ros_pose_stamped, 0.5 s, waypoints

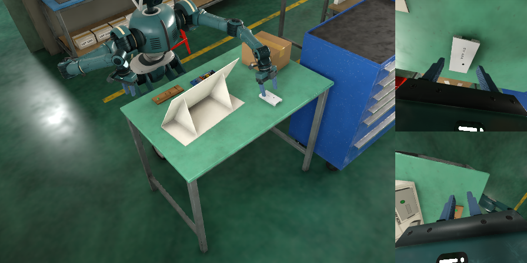R 301 -342 943, 0 0 -100, -91 -42 0, 28. L 696 252 855, 31 1 -95, -3 100 0, 76. Base. Camera 1579 -762 1943, -59 37 -72, 60 79 -9
right_pose: {position: {x: 0.3009, y: -0.3418, z: 0.9426}, orientation: {x: 0.844, y: -0.537, z: -0.001, w: 0.002}}
right_gripper: {position: 0.0279}
left_pose: {position: {x: 0.6958, y: 0.2524, z: 0.8553}, orientation: {x: -0.013, y: 0.988, z: 0.002, w: 0.155}}
left_gripper: {position: 0.0756}
base: {forward: 0.0000, left: 0.0000, turn_left: 0.000}

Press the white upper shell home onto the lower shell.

right_pose: {position: {x: 0.3009, y: -0.3419, z: 0.9425}, orientation: {x: 0.843, y: -0.537, z: -0.001, w: 0.001}}
left_pose: {position: {x: 0.6971, y: 0.2520, z: 0.8500}, orientation: {x: -0.012, y: 0.988, z: 0.003, w: 0.157}}
left_gripper: {position: 0.0666}
base: {forward: -0.0002, left: 0.0000, turn_left: 0.000}
